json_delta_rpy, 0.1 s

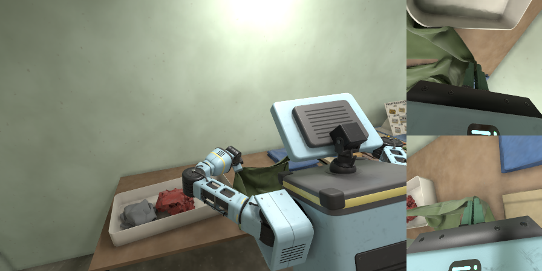R 609 -185 239, 50 27 -82, 7 -96 -27, 2. L 612 169 220, 50 -27 -82, 86 7 50, 5. Base. Camera -359 501 906, 91 -14 -40, -19 -98 -9

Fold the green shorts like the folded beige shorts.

{"right": {"position": {"x": -6.6, "y": 0.7, "z": 0.0}, "grip": 0.00}, "left": {"position": {"x": -6.3, "y": 0.5, "z": 0.0}, "grip": 0.06}, "base": {"forward": 6.2, "left": 0.2, "turn_left": 0.0}}
